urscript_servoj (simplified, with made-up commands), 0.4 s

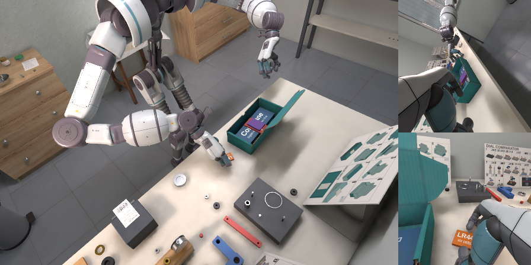R joints 37 62 -49 126 10 -62 106, 592 -241 10, 25 37 -89, 86 -50 4, 27, tips 24 25 133, 25 91 135, 9 54 93. L joints 21 63 -12 131 78 -54 -63, 537 243 133, 53 -4 -85, 2 100 -4, 35, tips 23 -20 140, 23 -96 142, 9 -54 93. Torso joints 511. Base. Camera 946 -709 907, -47 44 -77, 76 64 -10
right: servoj([0.6457, 1.0790, -0.8582, 2.2023, 0.1759, -1.0797, 1.8456])
right: rq_move(198)
right: set_thumb([0.024, 0.025, 0.133])
right: set_index([0.025, 0.091, 0.135])
right: set_middle([0.009, 0.054, 0.093])
left: servoj([0.3738, 1.0995, -0.2132, 2.2820, 1.3592, -0.9338, -1.1002])
left: rq_move(180)
left: set_thumb([0.023, -0.020, 0.140])
left: set_index([0.023, -0.096, 0.142])
left: set_middle([0.009, -0.054, 0.093])
set_torso([0.511])
set_base([0.000, 0.000, 0.0000])

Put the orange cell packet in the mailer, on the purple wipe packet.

right: servoj([0.6401, 1.0658, -0.8612, 2.1906, 0.1594, -1.0755, 1.8470])
right: rq_move(197)
right: set_thumb([0.024, 0.026, 0.133])
right: set_index([0.024, 0.091, 0.135])
right: set_middle([0.009, 0.054, 0.092])
left: rq_move(179)
left: set_index([0.023, -0.096, 0.141])
left: set_middle([0.009, -0.055, 0.093])
set_base([0.000, 0.000, 0.0002])
